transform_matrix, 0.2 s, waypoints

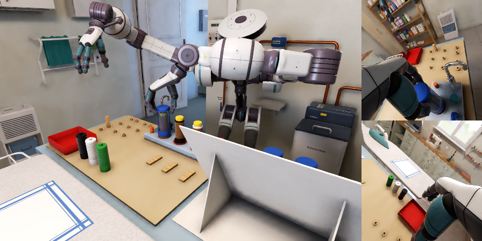R 664 -542 329, 0 0 -100, 100 0 0, 119, tips 21 -13 152, 30 130 154, 6 130 154. L 658 -221 163, 0 0 -100, -29 96 0, 47, tips 22 -23 153, 29 -92 155, 5 -89 154. Base. Camera 1444 192 479, -85 -36 -38, -38 92 -2
right matrix: -0.001 1.000 0.001 0.664 1.000 0.001 0.001 -0.542 0.001 0.001 -1.000 0.329; gripper: 0.119; thumb: 0.021 -0.013 0.152; index: 0.030 0.130 0.154; middle: 0.006 0.130 0.154
left matrix: -0.956 -0.293 -0.004 0.658 -0.293 0.956 -0.001 -0.221 0.004 0.001 -1.000 0.163; gripper: 0.047; thumb: 0.022 -0.023 0.153; index: 0.029 -0.092 0.155; middle: 0.005 -0.089 0.154
base: 0.000 0.000 0.000

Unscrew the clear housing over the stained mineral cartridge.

right matrix: 0.000 1.000 0.000 0.664 1.000 0.000 0.000 -0.542 0.000 0.000 -1.000 0.328; middle: 0.006 0.130 0.155
left matrix: -0.844 -0.536 -0.004 0.658 -0.536 0.844 -0.002 -0.221 0.005 0.001 -1.000 0.162; gripper: 0.032; thumb: 0.024 -0.051 0.147; index: 0.029 -0.073 0.151; middle: 0.006 -0.081 0.152
